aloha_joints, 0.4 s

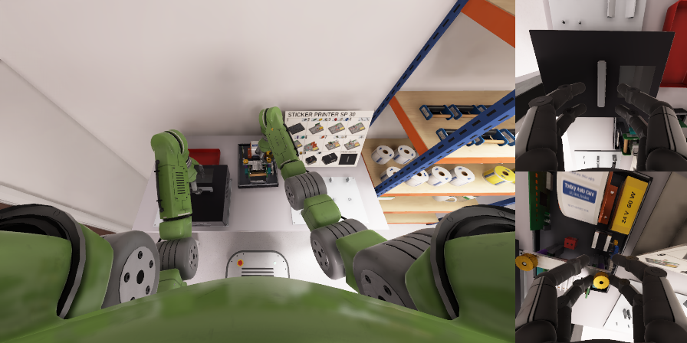R joints -16 22 37 37 140 118 -134, 593 -49 114, 0 0 -100, 35 -94 0, 32, tips 18 -24 146, 18 24 146, -18 18 148, -18 -18 149. L joints 10 -37 81 69 120 148 -69, 412 254 183, 0 0 -100, 100 0 0, 46, tips 18 31 147, 18 -31 146, -18 -31 147, -18 31 146. Torso joints 847. Base. Head 0 60. Camera 100 1 826, 50 0 -87, 0 -100 0
[0.169, -0.653, 1.408, 1.211, 2.098, 2.577, -1.211, 0.36, 0.018, 0.031, 0.147, 0.018, -0.031, 0.146, -0.018, -0.031, 0.147, -0.018, 0.031, 0.146, -0.283, 0.382, 0.650, 0.641, 2.445, 2.059, -2.339, 0.25, 0.018, -0.024, 0.146, 0.018, 0.024, 0.146, -0.018, 0.018, 0.148, -0.018, -0.018, 0.149, 0.847, 0.000, 0.000, 0.000, 0.002, 1.048]

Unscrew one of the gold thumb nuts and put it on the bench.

[0.169, -0.651, 1.403, 1.212, 2.100, 2.574, -1.208, 0.37, 0.018, 0.031, 0.147, 0.018, -0.032, 0.146, -0.018, -0.032, 0.146, -0.018, 0.031, 0.146, -0.292, 0.359, 0.697, 0.600, 2.462, 2.033, -2.634, 0.25, 0.018, -0.023, 0.146, 0.018, 0.024, 0.146, -0.018, 0.007, 0.145, -0.018, -0.007, 0.146, 0.847, 0.000, 0.000, 0.000, 0.001, 1.048]
